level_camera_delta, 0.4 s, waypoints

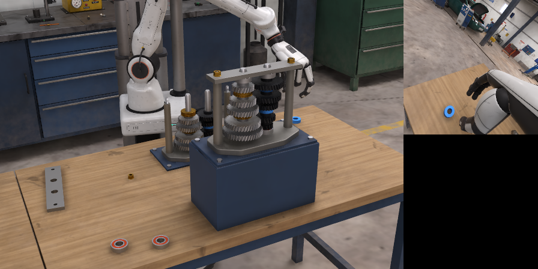R 343 734 1951, -1 100 0, 78 0 -63, 60, tips 21 26 177, 34 107 178, 9 107 178, -14 57 94, -30 55 85. Base. Camera 1676, -1 43 91, 100 2 0

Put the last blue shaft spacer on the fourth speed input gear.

R515593512500500499499t500500500m500500500r500500499l500500500 B500500500
